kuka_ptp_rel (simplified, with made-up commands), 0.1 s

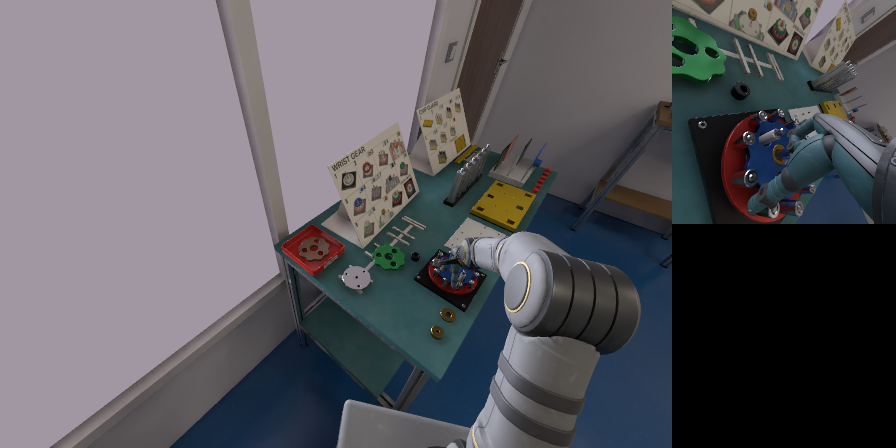R joints 9 29 2 106 -17 11 10, 557 -63 850, -4 -8 -100, 100 -8 -4, 76, tips 13 -13 103, 18 35 54, 3 118 95. Torso joints 503. Base. Camera 21 175 1481, 72 15 -68, 20 -98 0

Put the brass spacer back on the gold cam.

PTP_REL {A1 1.50, A2 -2.03, A3 1.67, A4 -0.40, A5 0.95, A6 2.46, A7 -1.53}
GRIP(76.6)
